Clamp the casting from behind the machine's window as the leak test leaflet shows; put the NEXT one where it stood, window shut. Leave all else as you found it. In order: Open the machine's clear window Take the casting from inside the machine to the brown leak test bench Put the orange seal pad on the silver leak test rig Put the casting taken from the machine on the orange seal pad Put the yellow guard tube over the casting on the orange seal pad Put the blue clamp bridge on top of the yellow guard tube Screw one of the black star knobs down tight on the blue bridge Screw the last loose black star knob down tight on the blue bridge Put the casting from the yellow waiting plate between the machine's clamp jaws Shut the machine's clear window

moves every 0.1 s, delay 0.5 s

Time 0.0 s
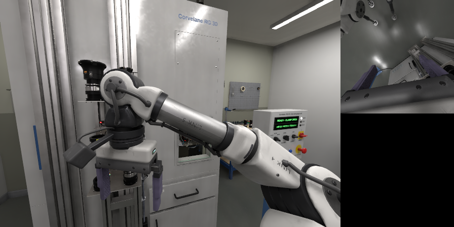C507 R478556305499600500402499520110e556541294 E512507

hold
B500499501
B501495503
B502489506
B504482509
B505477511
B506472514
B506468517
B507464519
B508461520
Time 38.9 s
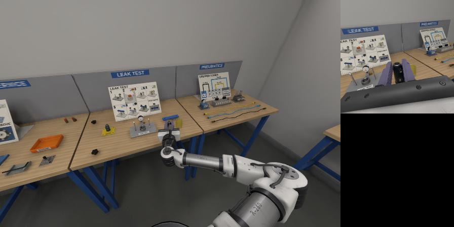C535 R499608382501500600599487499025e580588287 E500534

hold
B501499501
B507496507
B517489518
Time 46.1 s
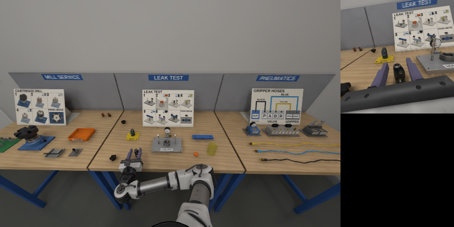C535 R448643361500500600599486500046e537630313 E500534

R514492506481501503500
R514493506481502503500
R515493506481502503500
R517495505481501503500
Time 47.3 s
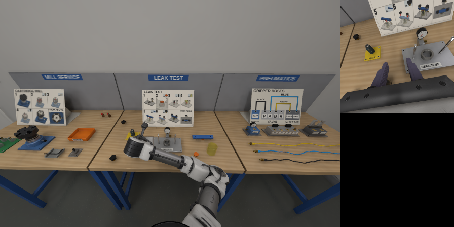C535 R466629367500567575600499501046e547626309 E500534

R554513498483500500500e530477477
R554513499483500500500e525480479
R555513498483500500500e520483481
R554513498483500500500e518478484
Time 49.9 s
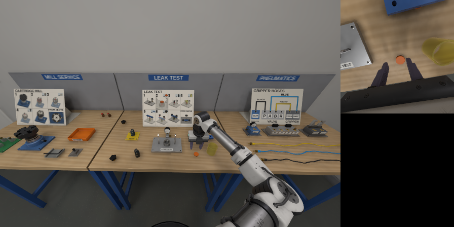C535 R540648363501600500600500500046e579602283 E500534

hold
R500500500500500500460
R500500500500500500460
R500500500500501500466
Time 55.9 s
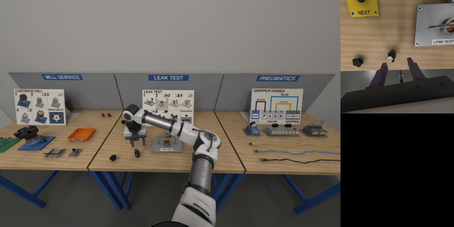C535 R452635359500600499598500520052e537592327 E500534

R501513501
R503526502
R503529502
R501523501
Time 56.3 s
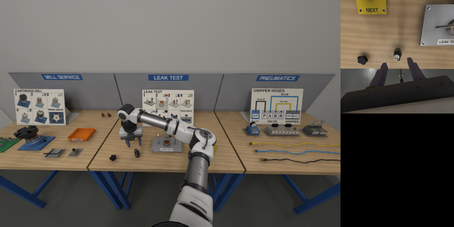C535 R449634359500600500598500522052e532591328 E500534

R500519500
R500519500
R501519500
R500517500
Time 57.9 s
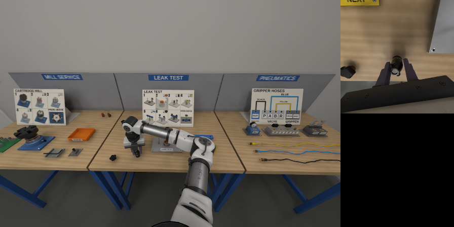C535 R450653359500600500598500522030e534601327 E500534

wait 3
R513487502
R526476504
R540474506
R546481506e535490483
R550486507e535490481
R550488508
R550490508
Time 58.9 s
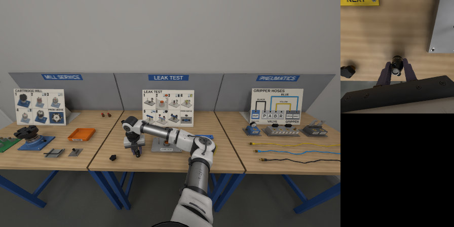C535 R451651359500600500598500522029e535599326 E500534

R549491509
R543494517501500499500
R535497528e509494493
R523502536e496495504
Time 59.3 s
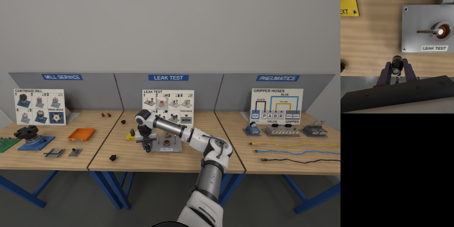C535 R469643362500600500598500522029e548595320 E500534

R514506537500500500500e490497509
R505505524e491498508
R502501510
R499499501
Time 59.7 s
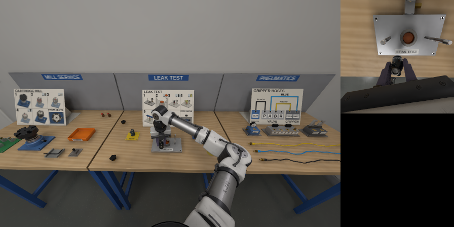C535 R488640367500600500598500522029e559595312 E500534

hold
hold
hold
R500500500
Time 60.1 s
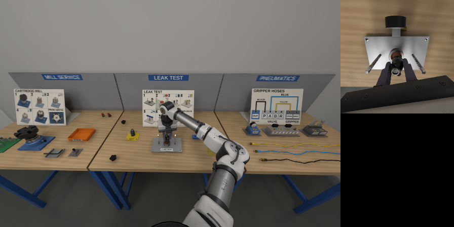C535 R496642379500600499598500522029e557593314 E500534

R499502499
R499505499
R499506499
R499505500
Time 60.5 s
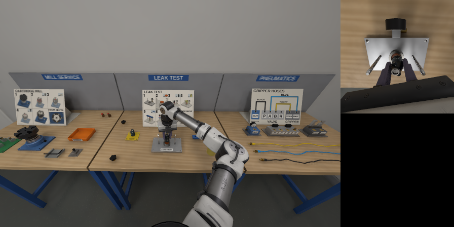C535 R495642380500600500598500522029e557593314 E500534

R500505500
R500505500
R500505500
R500505500
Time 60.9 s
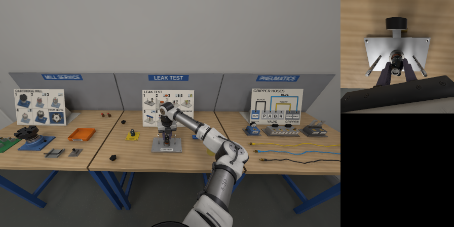C535 R495643380500600500598500522029e556594314 E500534

R500505500
R500505500
R500505500
R500504500
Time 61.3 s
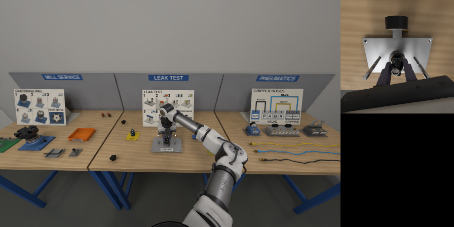C535 R495645380500600500598500522029e556595314 E500534

R500500500
hold
hold
hold
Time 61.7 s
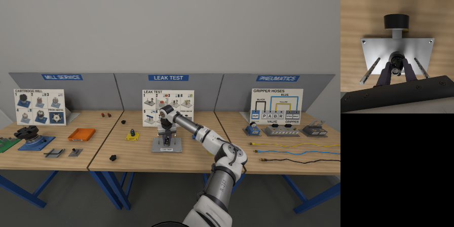C535 R495647380500600500598500522029e556596314 E500534

hold
hold
R500500500500500500515
R500501500500500500513
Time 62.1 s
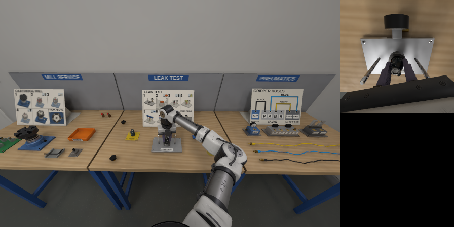C535 R495647380500600500598500522029e556597314 E500534

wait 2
R500499500
R500490500
R500476500
R500463500
R501457499500500500540
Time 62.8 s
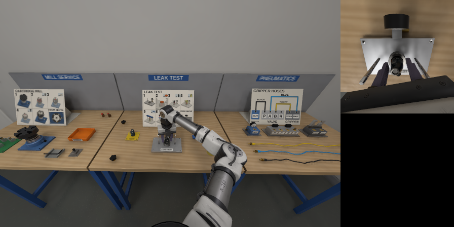C535 R495648380500600500598500522044e556597314 E500534

R511462498500508500500e506477497
R527471496500519500500e518469487
R542483493499529500500e525477479
R550493492499534500500e526491475
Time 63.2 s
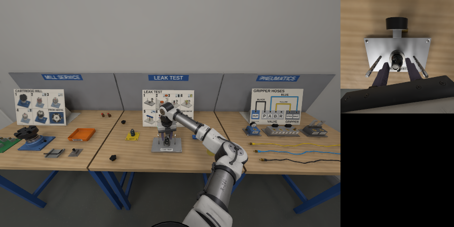C535 R495641380500600500598500522042e556595314 E500534

R552499492499537501500e526500473
R552503492500537500500e525502472
R552504491500537500500e523503471
R552506492499537500500e520503473
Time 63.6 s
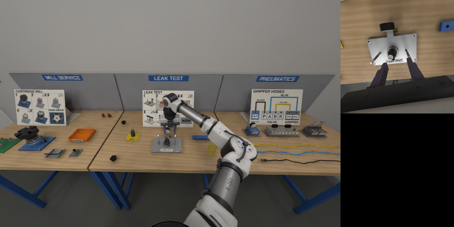C535 R502628379500600501600500505056e559585313 E500535

R552508492499537500500
R552509492500536500500
R552508491500536500500
R553508492500537500500e513505475
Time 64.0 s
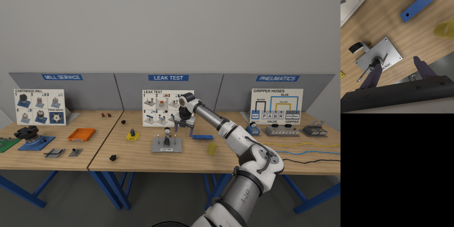C535 R523627375500600500589500455082e570583302 E500534

R552508492499537500500e511501477
R552509492499536500500e509502480
R539507493500527500500e506504487
R519504497500513500500e503502493
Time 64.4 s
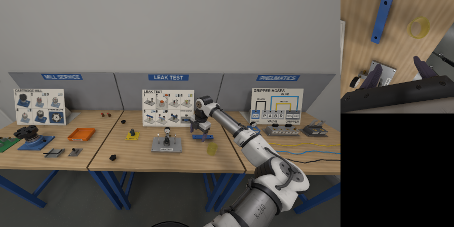C535 R544630372500600500554500416082e578585290 E500534

hold
hold
hold
hold
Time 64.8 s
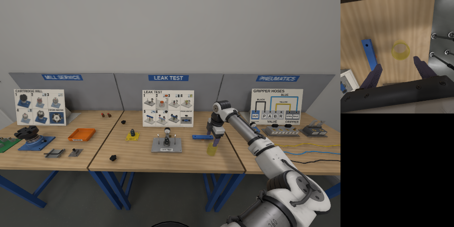C535 R565634368500600500506500400082e582587281 E500534

R499511495
R498521492
R498525492
R499521496
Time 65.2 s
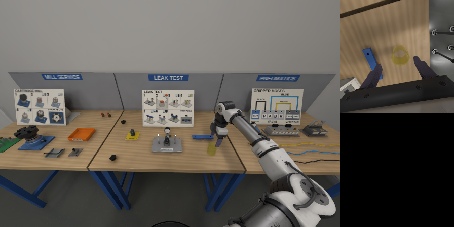C535 R568634368500600500500500400082e583587280 E500534

R499518498
R500516500
R500515500
R500514500e500503498
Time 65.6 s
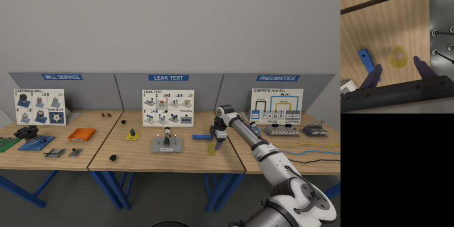C535 R567639366500600500500500400082e584590278 E500534

R501509500
hold
R500501500
R500500500500501500460
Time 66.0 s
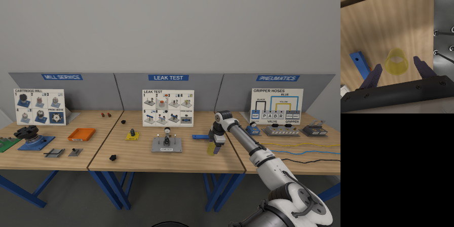C535 R567646365500600500500500400082e584594277 E500534

R500500500500501500460
R500499500500500500460
R500499500500500500460
R500500500500500500460
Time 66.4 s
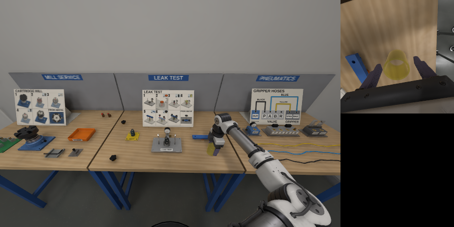C535 R567650365500600500500500400082e584596276 E500534

R500500500500500500490
R500500500500500500490
R500500500500500500490
hold
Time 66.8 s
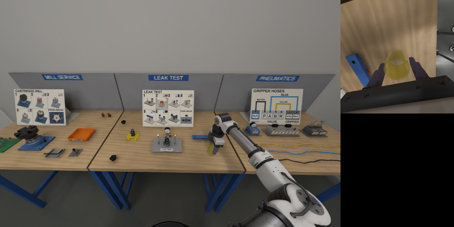C535 R567650365500600500500500400058e584596276 E500534

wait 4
R487483503
R472467505
R459461508
R454467509e492484521
R451470510e489484525
R450471510e487483527
R450471509e485483528
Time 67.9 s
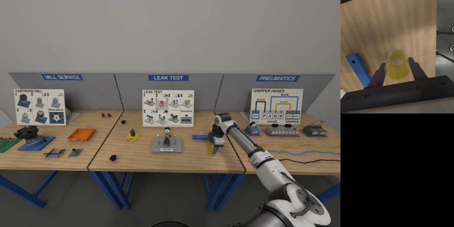C535 R565648365500600500499500400057e583595277 E500534

R450471510
R450472510e481469527
R448476510e478470528
R447483511e475479529
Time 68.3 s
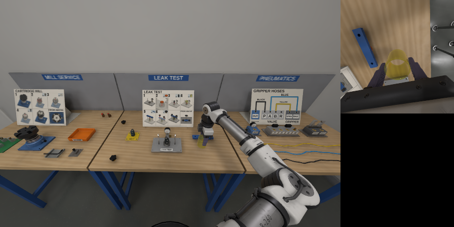C535 R548634369500600500499500400057e580589286 E500534

R444494512e472494531
R444503512e470500531
R448510510e471503528
R465526507e482510517
